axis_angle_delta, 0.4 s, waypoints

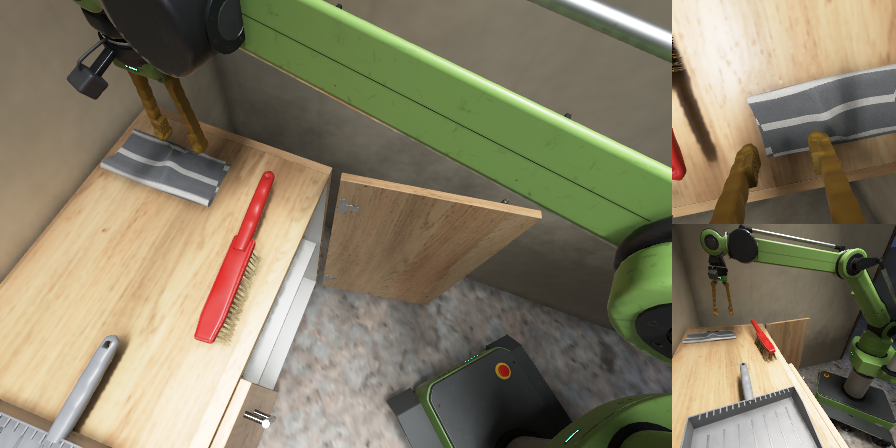R 845 521 923, 1 0 -100, 72 70 0, 46. Camera 428 497 1384, 36 -26 -90, -43 -90 9

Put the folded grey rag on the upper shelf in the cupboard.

position: 0.5 -0.8 -10.4; rotation: -0.13 0.16 -0.98 0.4
